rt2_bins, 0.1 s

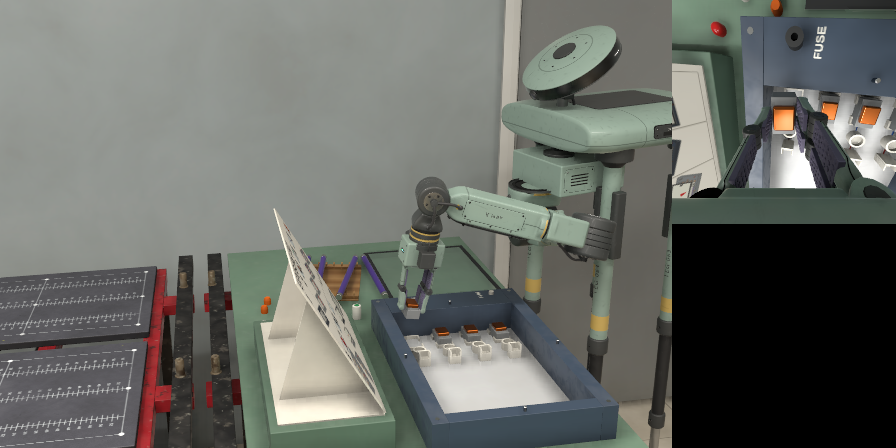R 690 196 927, 13 -12 -98, -97 19 -15, 30. Base. Camera 1518 1678 1675, -38 -87 -32, -91 41 -2

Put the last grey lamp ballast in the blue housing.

0 127 129 119 128 127 126 255 128 128 128
